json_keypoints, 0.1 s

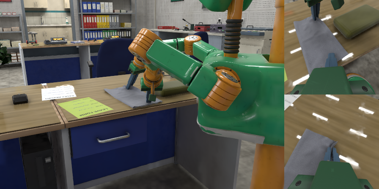R 508 -362 152, 46 -21 -86, -42 -91 -1, 5. L 353 -185 152, 28 -61 -74, -92 -40 -1, 0. Camera 67 771 476, 30 -91 -29, -95 -31 -1
{"right": {"points": [452.3, -336.8, 255.8, 512.8, -350.1, 152.2, 502.3, -372.9, 152.1]}, "left": {"points": [320.0, -112.1, 241.3, 344.1, -189.3, 152.2, 362.4, -181.3, 152.4]}}

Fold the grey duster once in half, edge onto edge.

{"right": {"points": [453.5, -334.9, 253.4, 514.1, -347.1, 149.6, 502.9, -371.4, 149.5]}, "left": {"points": [320.5, -112.6, 240.5, 344.4, -189.6, 151.0, 362.7, -181.6, 151.3]}}
